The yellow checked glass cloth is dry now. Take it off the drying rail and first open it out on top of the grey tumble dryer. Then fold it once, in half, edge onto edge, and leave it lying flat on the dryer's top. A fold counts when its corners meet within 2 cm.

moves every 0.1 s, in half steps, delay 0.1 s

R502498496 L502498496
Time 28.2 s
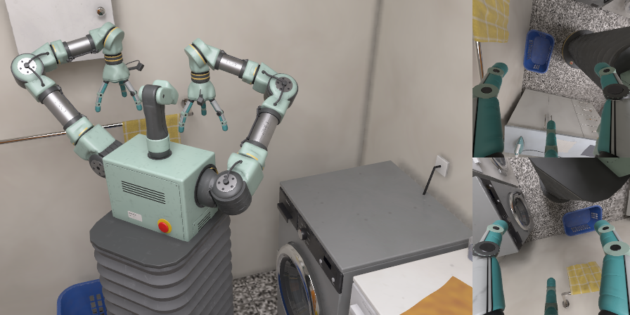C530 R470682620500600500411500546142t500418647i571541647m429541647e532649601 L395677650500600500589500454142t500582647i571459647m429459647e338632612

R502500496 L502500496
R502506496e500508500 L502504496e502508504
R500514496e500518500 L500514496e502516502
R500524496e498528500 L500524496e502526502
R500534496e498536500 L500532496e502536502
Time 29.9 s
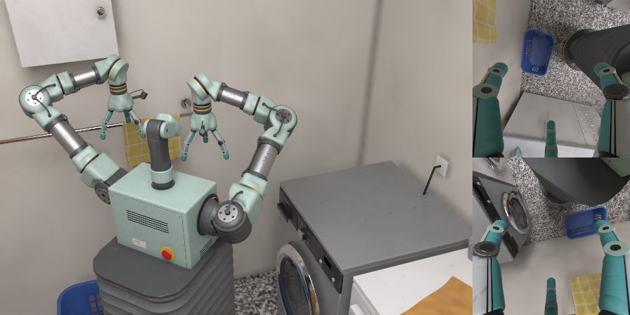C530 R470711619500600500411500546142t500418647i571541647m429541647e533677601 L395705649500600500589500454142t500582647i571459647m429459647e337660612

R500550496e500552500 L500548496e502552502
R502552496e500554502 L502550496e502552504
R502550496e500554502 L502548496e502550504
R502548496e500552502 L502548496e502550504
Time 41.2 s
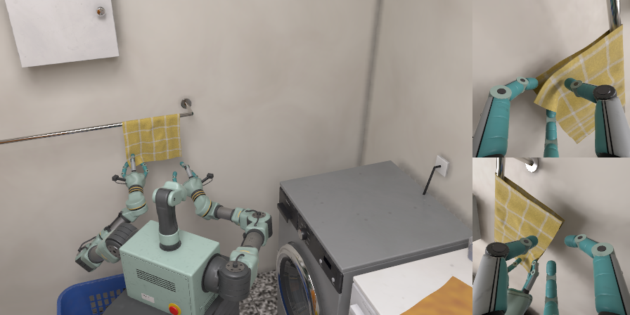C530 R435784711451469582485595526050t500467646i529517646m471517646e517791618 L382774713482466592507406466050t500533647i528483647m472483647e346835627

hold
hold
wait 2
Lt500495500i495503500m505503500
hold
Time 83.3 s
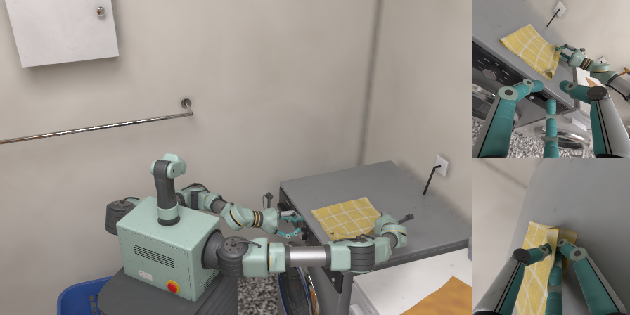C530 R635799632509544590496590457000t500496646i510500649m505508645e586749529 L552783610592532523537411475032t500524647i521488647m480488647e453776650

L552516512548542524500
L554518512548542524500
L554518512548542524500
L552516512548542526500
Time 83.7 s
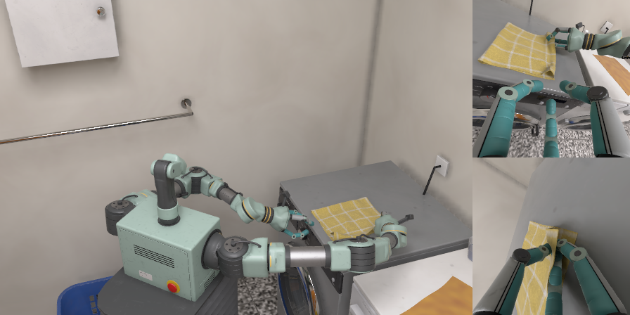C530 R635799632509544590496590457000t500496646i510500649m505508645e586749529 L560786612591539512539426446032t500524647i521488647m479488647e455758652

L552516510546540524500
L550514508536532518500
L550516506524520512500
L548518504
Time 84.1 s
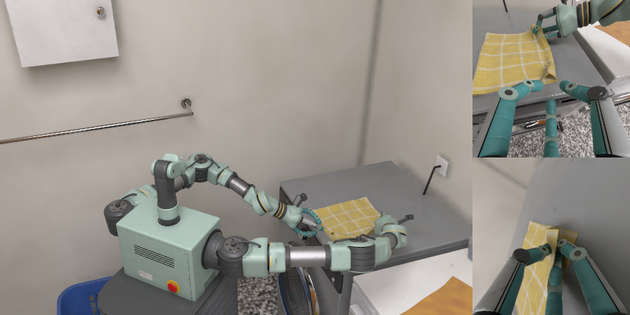C530 R635799632509544590496590457000t500496646i510500649m505508645e586749529 L571790614586551502530453417032t500524647i521488647m479488647e461742646

L544518502504504502500
L530512500
hold
hold
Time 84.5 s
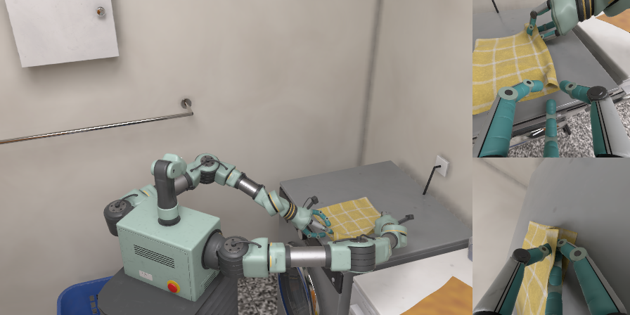C530 R635799632509544590496590457000t500496646i510500649m505508645e586749529 L579794615584553501528458414032t500524647i521488647m479488647e467740640

hold
L496498498
hold
L496500500
L494500500
hold
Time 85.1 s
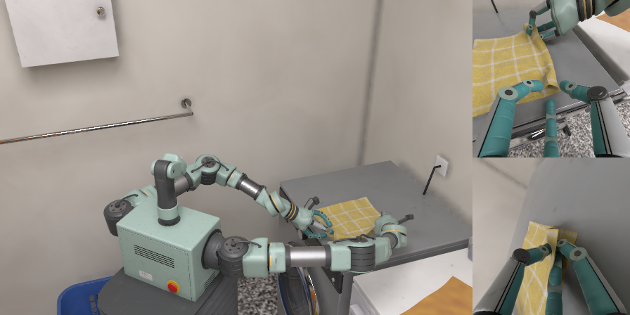C530 R635799632509544590496590457000t500496646i510500649m505508645e586749529 L580794615585553501528458414032t500524647i521488647m479488647e468741640

hold
hold
L506498500498500494500
L514500502494500488500
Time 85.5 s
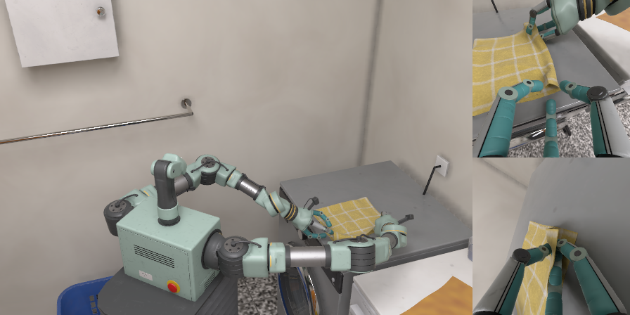C530 R635799632509544590496590457000t500496646i510500649m505508645e586749529 L579795615585553501528458414032t500524647i521488647m479488647e467741640

L520500502492498484500
L522500502492498486500
L522498502496498490500
L522498500
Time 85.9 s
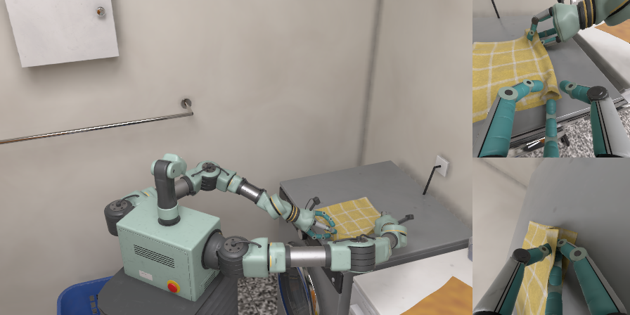C530 R635799632509544590496590457000t500496646i510500649m505508645e586749529 L583795615588547500525453416032t500524647i521488647m479488647e467748640

L520496500e518494476
L520498500e522488472
L520496502e524486470
L518496502
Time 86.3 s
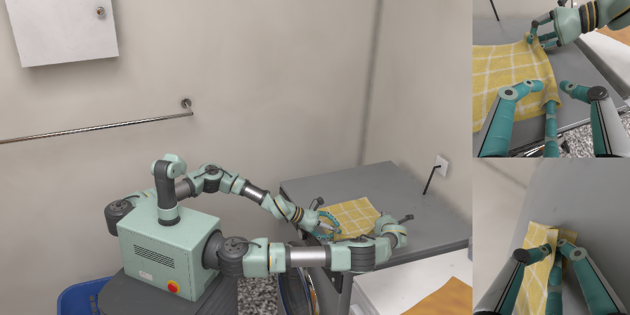C530 R635799632509544590496590457000t500496646i510500649m505508645e586749529 L588795616589545500524451416032t500524647i521488647m479488647e470749637

L512496500
hold
hold
hold
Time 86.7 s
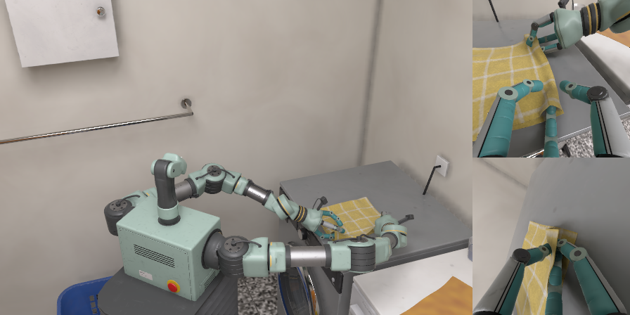C530 R635799632509544590496590457000t500496646i510500649m505508645e586749529 L590795616589545500524451416032t500524647i521488647m479488647e472747634

hold
hold
hold
L494496498
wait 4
Lt500495500i495503500m504503500
hold
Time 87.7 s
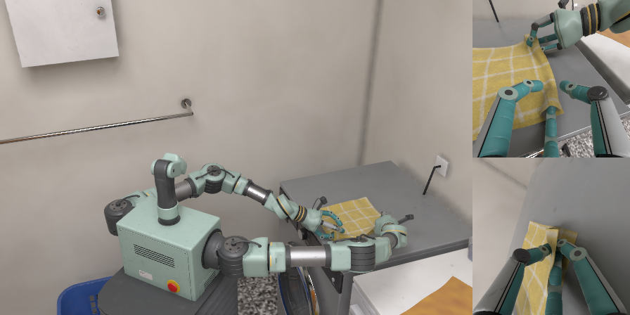C530 R635799632509544590496590457000t500496646i510500649m505508645e586749529 L590795616589545500524451416031t500524647i520488647m480488647e472747634

Lt500495500i495503500m505503500
Lt500495500i494503500m505503500
Lt500495500i495503500m505503500
Lt500495500i494503500m505503500
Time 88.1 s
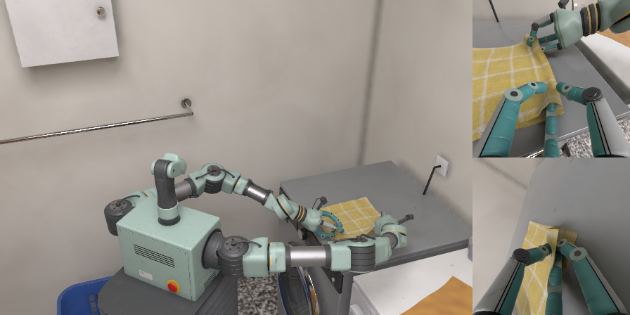C530 R635799632509544590496590457000t500496646i510500649m505508645e586749529 L590795616589545500524451416017t500517647i514492647m485492647e472747634

Lt500495500i494503499m505503500
Lt500495500i494503499m505503500
Lt500495500i495503500m505503500
Lt500495500i496503500m505503500
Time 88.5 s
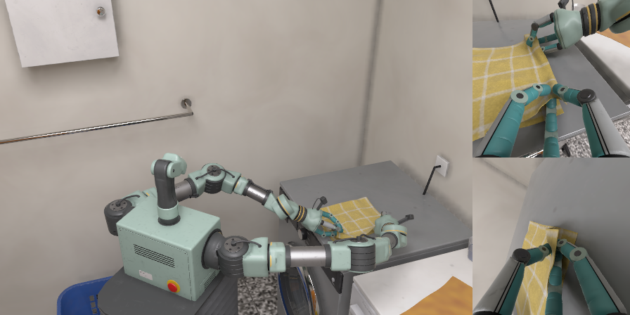C530 R635799632509544590496590457000t500496646i510500649m505508645e586749529 L590795616589545500524451416005t500511647i508495647m490494647e472747634

Lt500494500i495503500m506503499
Lt500494499i493504498m508504498
Lt500492499i493503498m504502498
Lt500493497i491504495m510506495
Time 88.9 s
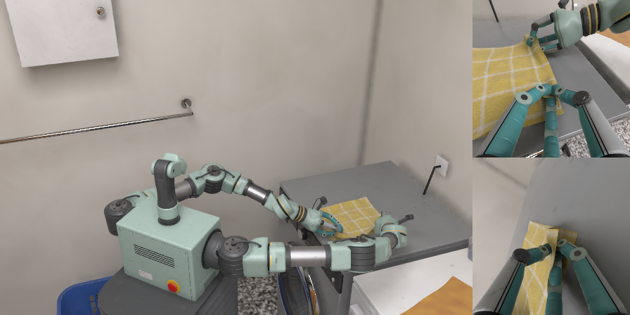C530 R635799632509544590496590457000t500496646i510500649m505508645e586749529 L590795616589545500524451416001t500508648i506497649m491495649e472747634

Lt500483490i479511485m523513485
Lt500475483i469518474m533520473
Lt500471480i465519468m537522467
hold
Lm536522468
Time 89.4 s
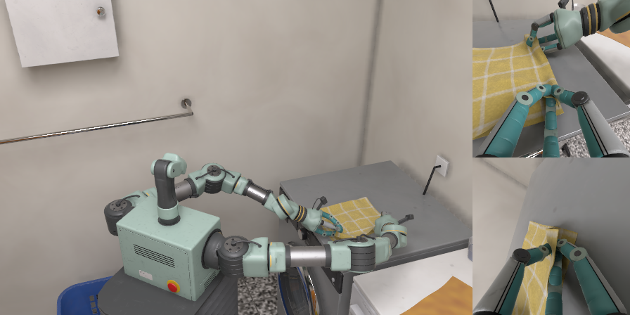C530 R635799632509544590496590457000t500496646i510500649m505508645e586749529 L590795616589545500524451416000t500506648i506498648m492494649e472747634

hold
hold
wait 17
R490472522 L486478520
R482448544 L476460542e482450516
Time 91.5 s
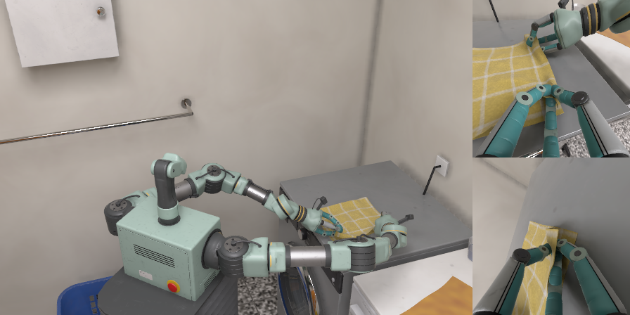C530 R635799632509544590496590457000t500496646i510500649m505508645e586749529 L590795616589545500524451416000t500506648i505498648m492495649e472747634

R476428564 L468444562e474430522
R474426568 L466442566e472426518
R476426566 L466442564e476424510
R476426564e492468554 L468442564500502500500e478422502
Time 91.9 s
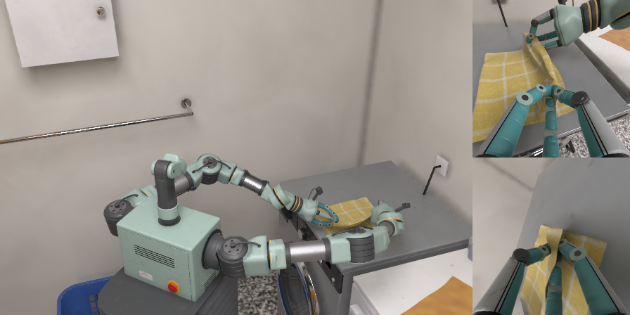C530 R633792640509544590496590457000t500496646i510500649m505508645e586743534 L587789623589545500524452416000t500506648i505498648m492495649e468738639

R476426564502502500500e490472552 L470440564
R474426566504504500500 L470438566
R474428568506506498500 L470436566
R474430566508508498500 L470434566
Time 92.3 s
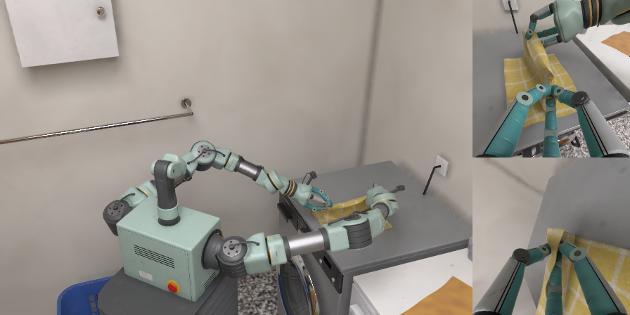C530 R630780651509543590496590457000t500496646i510500649m505508645e584737542 L582779634589545499524451416000t500506648i505498648m492495649e463725640

R474430566510508498500 L472432566e488442480
R472432566512508500500 L474434566e488456486
R472440568510508498500 L474442568e488474496
R472454570508508498500 L472456570
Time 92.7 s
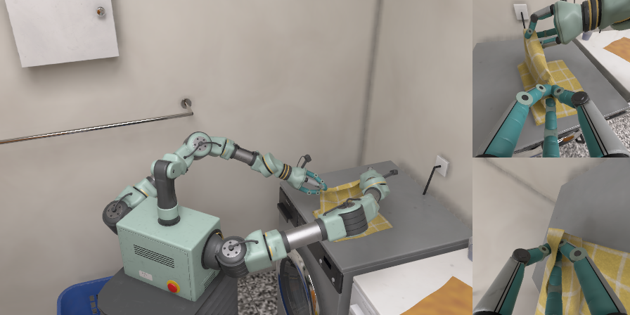C530 R626767664514538591494592462000t500496646i510500649m505508645e581731550 L578766648589545499524451416000t500506648i505498648m492495649e460714637

R472470570506506498500 L472472572
R472486570 L472486570
R478498556 L478500558
R482508538 L484510538
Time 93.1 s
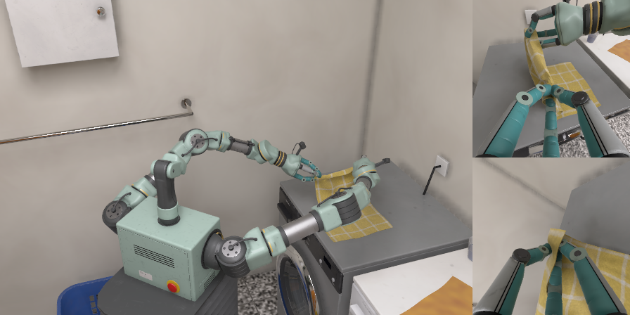C530 R622761675517535592494594466000t500496646i510500649m505508645e578729560 L574761659589545499524451416000t500506648i505498648m492495649e457712639

R494512506 L494516506
R502516476 L502516476
R514520446 L512520446
R518526428 L518526428
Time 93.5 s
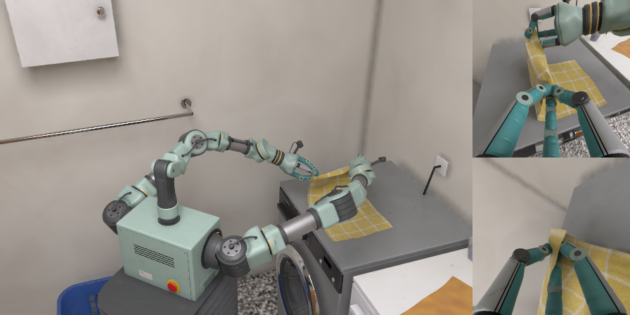C530 R620763681517534592494594466000t500496646i510500649m505508645e577731564 L573763664589545499524451416000t500506648i505498648m492495649e456715642

R522532420496496500500 L522534420
R520536422492492502500 L520540422
R520542426488490502500 L520546426
R518546430488490502500 L518548430
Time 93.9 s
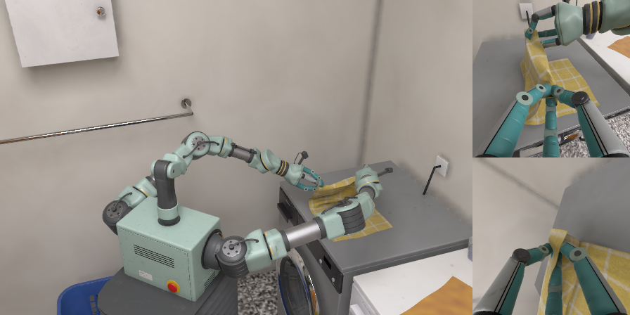C530 R625769668516536592494593465000t500496646i510500649m505508645e582734552 L577769651589545499524452416000t500506648i505498648m492495649e458716640

R518548434488490500500 L516548434
R516546438490490500500 L514546438
R514542444 L512544444
R512542450 L510540452
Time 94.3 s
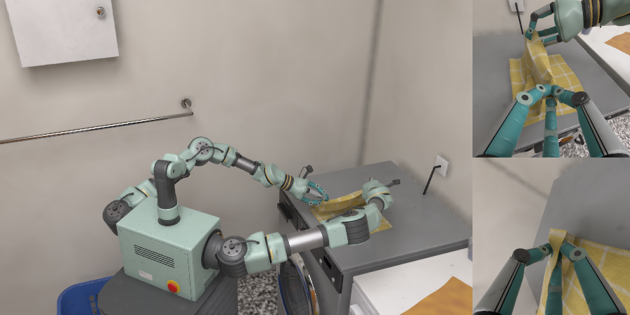C530 R628778657510542590496591458000t500496646i510500649m505508645e584738545 L580778640589545499524451416000t500506648i505498648m492495649e462722639

R510542456 L510538460
R508540460 L508538464
R508540462 L508536466
R508538462 L506536466
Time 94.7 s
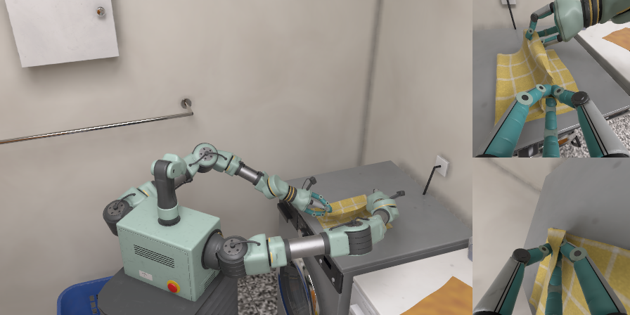C530 R630785650509543590496590457000t500496646i510500649m505508645e585743539 L582784633589545499524452416000t500506648i505498648m492495649e465729639

R508538464 L506536466e516546494
R508538462 L506538466
R508540464 L506536466
R506538464 L506532468
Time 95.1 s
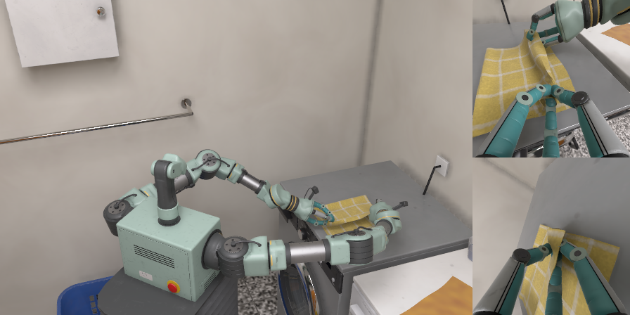C530 R632792643509543590496590457000t500496646i510500649m505508645e586748535 L584791628589545499524452416000t500506648i505498648m492495649e468736638

R504526474 L504522478
hold
hold
hold
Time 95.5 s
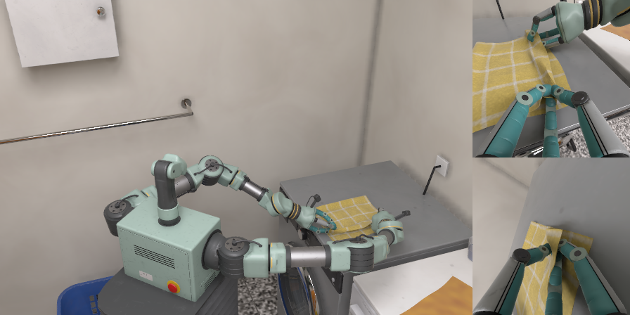C530 R634799638509543590496590457000t500496646i510500649m505508645e586752532 L586797623589545499524452416000t500506648i505498648m492495649e470740637

hold
hold
R494494500
R492494500
hold
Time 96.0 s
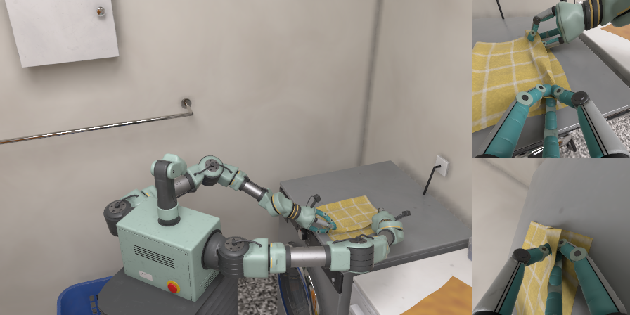C530 R634799638509543590496590457000t500496646i510500649m505508645e586752532 L585797623589545499524451416000t500506648i505498648m492494649e470740637

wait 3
R496496500
hold
R498496496 L496498494
R500496490498500500500 L498498488
R504498482 L500500482500498500500
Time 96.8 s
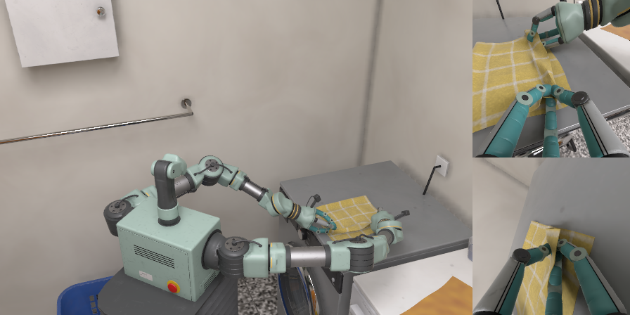C530 R633799638509543590496590457000t500496646i510500649m505508645e586752532 L585797623589545499524452416000t500506648i505498648m492494649e470740637

R506498480 L502500478
R504498482 L502500480
R500498488
hold
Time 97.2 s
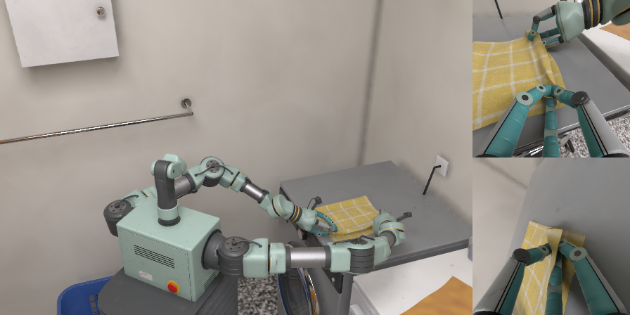C530 R635799636509544589496590456000t500496646i510500649m505508645e586752530 L586797620589545500525452416000t500506648i505498648m492494649e471741635

R496496498 L496496498
hold
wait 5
L498494500t500472480i466519469
L500492500t500481486i475514478m527516478
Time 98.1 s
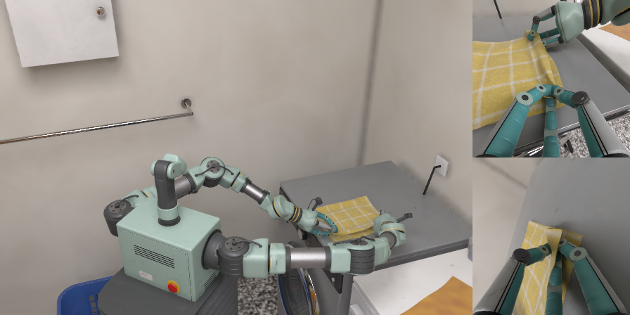C530 R635800635509544589496590456000t500496646i510500649m505508645e586752530 L586798619589545500525452416000t500506648i505498648m492494649e471741635

L500490500t500500496i494502493m508505492
L500490500t500511498i509494498m493497497
L498490500t500513499i511491499m491495498
L498490500t500512501i512491501m490494500
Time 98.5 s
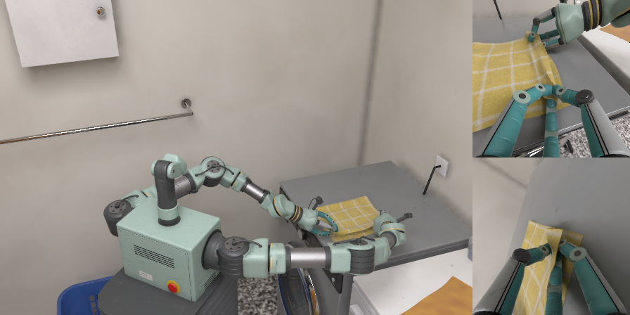C530 R635800635509544589496590456000t500496646i510500649m505508645e586752530 L587797619589545500525451416002t500510646i507498645m491495646e472740634

Lt500505501i506496501m495497501
Lt500500501
Lm501500500
Lt500499500
hold
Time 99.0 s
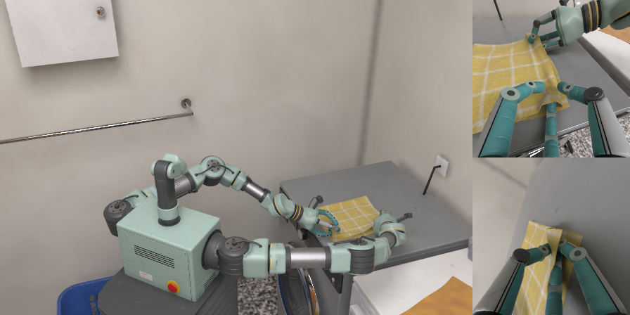C530 R635800635509544589496590456000t500496646i510500649m505508645e586752530 L587796619589545500525452416023t500519647i517490646m483490646e472739634

hold
L496498492
L496498486
L498498478
L498498478
L498498478
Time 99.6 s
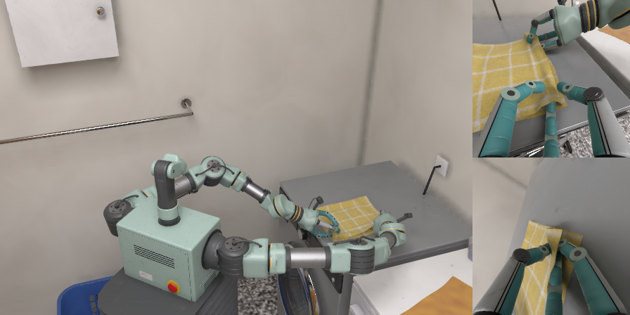C530 R635800635509544589496590456000t500496646i510500649m505508645e586752530 L587796618589545500525452416023t500519647i517490646m483490646e472739633

L496498480
L496498484
hold
hold
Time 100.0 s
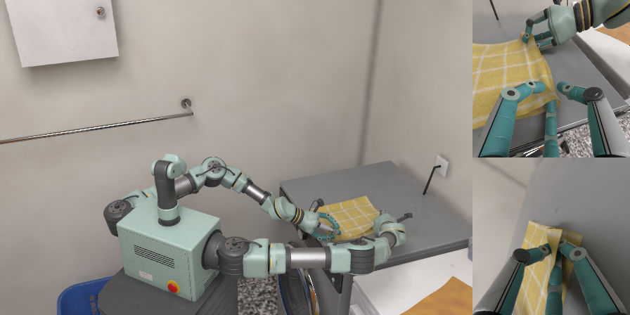C530 R635800635509544589496590456000t500496646i510500649m505508645e586752530 L587796614589545500525452416023t500519647i517490646m483490646e473739632

hold
R496494500494500502500i462483468m524477473 L490498490
R496492500486500502500t500516489i472488478m516482482 L484498482
R496488502482500502500t500498497i492500492m496494495 L478496476
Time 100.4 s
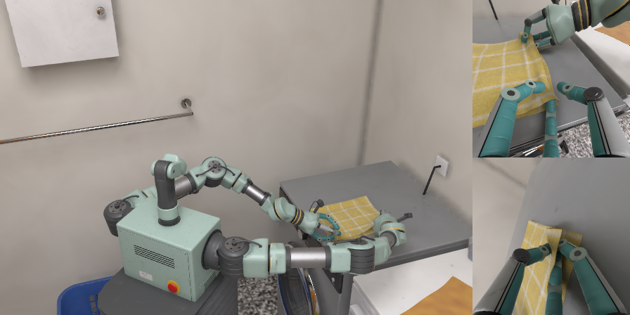C530 R635800635509545589495589455000t500496646i510500649m505508645e586752530 L587796613589545500525452416022t500519647i517490646m484490646e473739632

R496486500480502502500t500485500i507508497m480503501 L474496474
R496488500480502502500t500483501i509509498m476505502 L464492474e490504516
R498488498480502502500t500484502i509510499m477506503 L456490474
R498490496480502502500t500495501i504506501m490502502 L442484478498498498500
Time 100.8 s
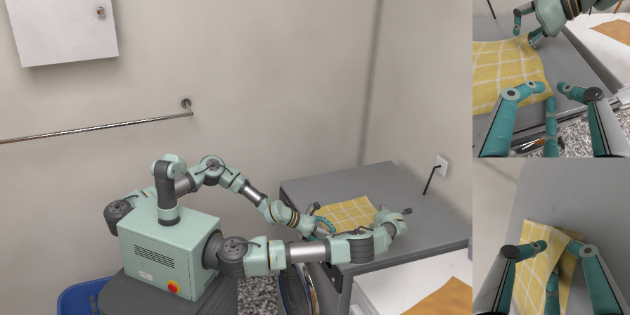C530 R635799635508555583494583445020t500481646i517506646m487510645e586745534 L582796609589545500525452416022t500519647i517490646m484490646e471739634

R500492490480502502500 L432474482496494498500
R502494486t500502500m501499501 L418462488492488496500
R504496482492500500500i499500500e500506504 L410450494488484496500
R502496482e502514496 L404446496486482494500
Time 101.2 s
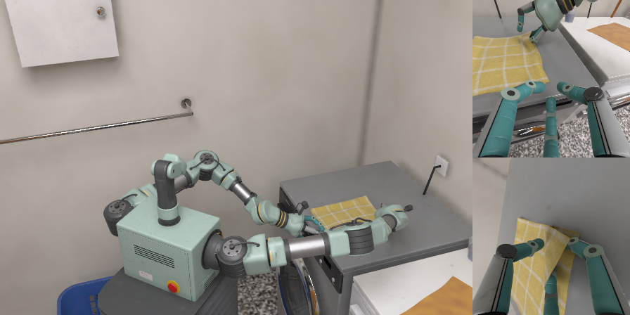C530 R636798633508564577492577437028t500478647i519511647m481511647e585740537 L571792607590544503528449419022t500519647i517490646m484490646e466737641

R502496482e502514494 L402442499486482494500
R502496484e500510494 L400442501486482494500
R502496486e502514498 L400440501486480496500
R502496490 L400440501486480496500
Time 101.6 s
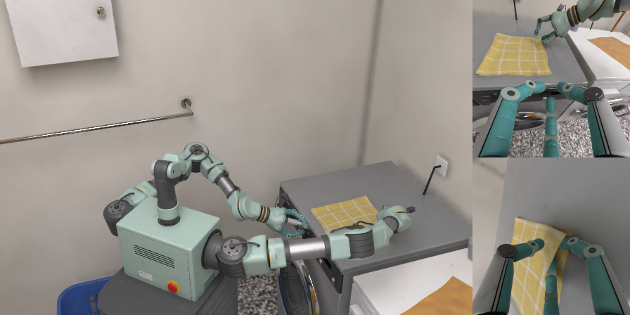C530 R637798630508564576493577436027t500479647i519511647m482511647e585742535 L554782607591542509534441427022t500519647i517490646m484490646e457733648

L406444500488482496500
L434460500492488496500
L466478500
L490494498498496500500
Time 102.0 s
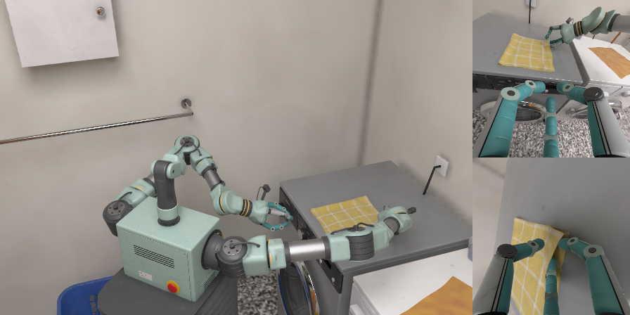C530 R637798630508564576493577436027t500479647i519511647m482511647e585743534 L541774607590540514539436434022t500519647i517490646m484490646e449727652

R496496498
hold
hold
L496496500
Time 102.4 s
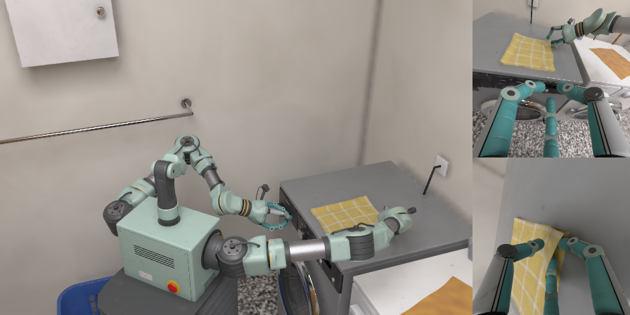C530 R637798630508564576493577436027t500479647i519511647m482511647e586743534 L540774607590541515540435435022t500519647i517490646m484490646e449726652

hold
R498496492
R504496478e500512488
R508496464e502514480
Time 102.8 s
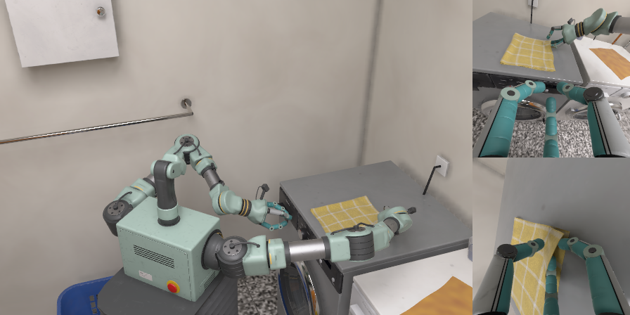C530 R637798629508564576493577436027t500479647i519511647m482511647e585743534 L540774607590541515540435435022t500519647i517490646m484490646e449726652

R510496456e502516474
R506488456
R500478454
R492460452
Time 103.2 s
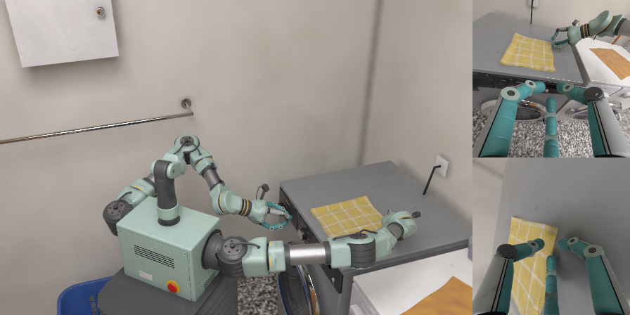C530 R639798622508564576493577436027t500479647i519511647m482511647e586744528 L540774607590541515540435435022t500519647i517490646m484490646e449726652

R482444446
R474428442
R466416442e488498424
R460412444498502500500e486506426
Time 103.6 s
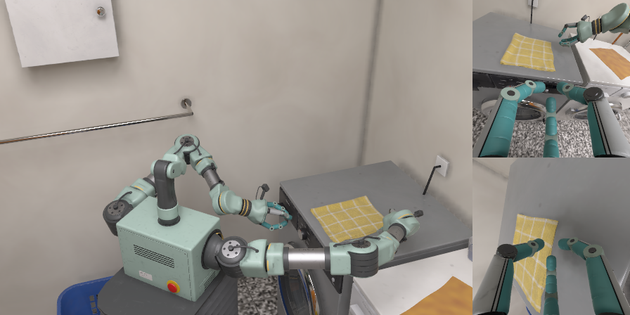C530 R637789613508564576493577436027t500479647i519511647m482511647e585742518 L540774607590541515540435435022t500519647i517490646m484490646e449726652

R452412446
R440414452496506500500
R426418458494512502500
R416420464492516502500
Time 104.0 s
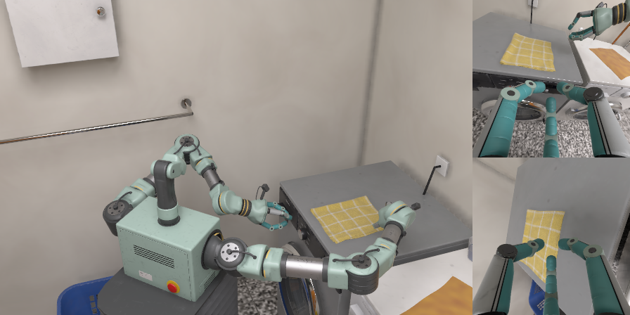C530 R628774604510565575491576436027t500479647i519511647m482511647e582744504 L540774607590541515540435435022t500519647i517490646m484490646e449726652

R408422466490520502500
R406424468490520500500
R404426470490520500500
R420438476492516500500
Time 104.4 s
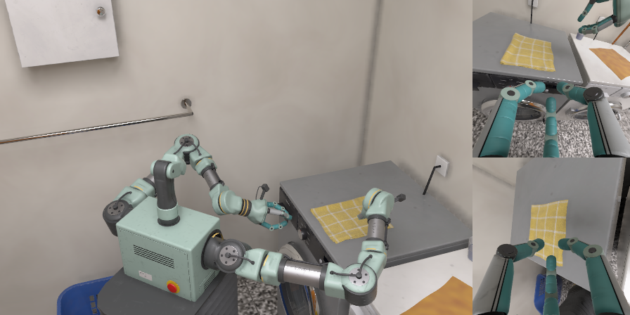C530 R613762598518569570483573433027t500479647i519511647m482511647e579746496 L540774607590541515540435435022t500519647i517490646m484490646e449726652

R450462486
R478484494
hold
hold
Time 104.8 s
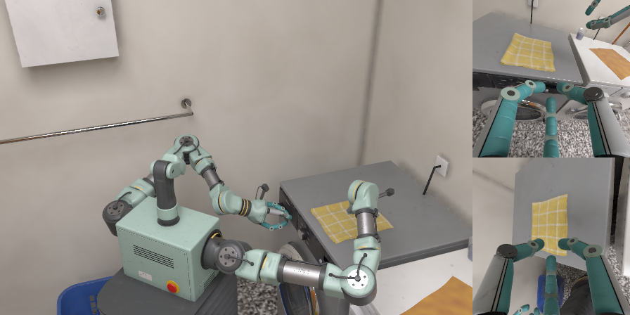C530 R606756596522571567479571432027t500479647i519511647m482511647e579746495 L540774607590541515540435435022t500519647i517490646m484490646e449726652

hold
hold
hold
hold
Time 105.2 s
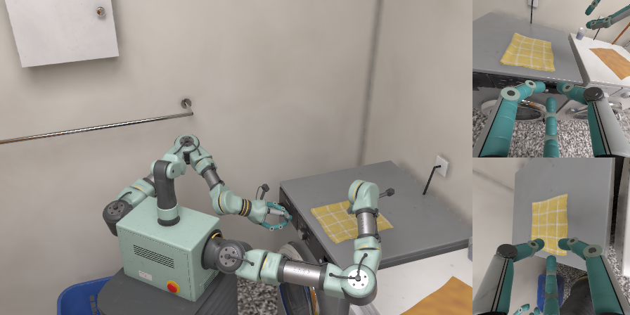C530 R606756596522571567479571432027t500479647i519511647m482511647e579746495 L540774607590541515540435435022t500519647i517490646m484490646e449726652

hold
hold
hold
hold
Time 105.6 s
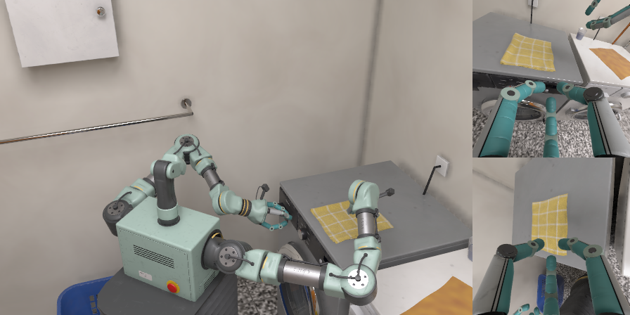C530 R606756596522571567479571432027t500479647i519511647m482511647e579746495 L540774607590541515540435435022t500519647i517490646m484490646e449726652

done
